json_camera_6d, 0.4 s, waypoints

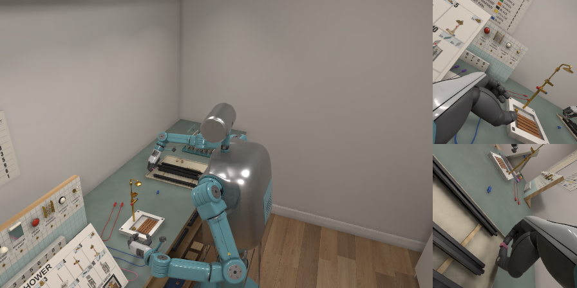R -409 167 2013, -26 81 52, -40 40 -82, 0, tips 18 35 106, 18 57 108, 6 44 68. L -326 407 1389, -6 -21 98, 100 3 6, 31, tips 15 -23 125, 21 -70 125, 4 -70 125. Base. Camera 1125, 6 -89 -46
{"right": {"position": [-0.409, 0.167, 2.013], "rotation": [0.878, 0.422, -0.225, -0.402, 0.398, -0.824], "gripper": 0.000, "thumb": [0.018, 0.035, 0.106], "index": [0.018, 0.057, 0.108], "middle": [0.006, 0.044, 0.068]}, "left": {"position": [-0.326, 0.407, 1.389], "rotation": [0.042, -0.977, -0.210, 0.998, 0.029, 0.063], "gripper": 0.031, "thumb": [0.015, -0.023, 0.125], "index": [0.021, -0.070, 0.125], "middle": [0.004, -0.070, 0.125]}, "base": [0.000, 0.000, 0.000]}

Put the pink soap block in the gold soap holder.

{"right": {"position": [-0.400, 0.151, 1.994], "rotation": [0.875, 0.426, -0.231, -0.410, 0.395, -0.822], "gripper": 0.000, "thumb": [0.018, 0.038, 0.105], "index": [0.019, 0.054, 0.107], "middle": [0.006, 0.044, 0.068]}, "left": {"position": [-0.326, 0.408, 1.389], "rotation": [0.041, -0.977, -0.210, 0.998, 0.029, 0.063], "gripper": 0.031, "thumb": [0.016, -0.023, 0.125], "index": [0.021, -0.070, 0.125], "middle": [0.004, -0.069, 0.125]}, "base": [0.000, 0.000, 0.000]}
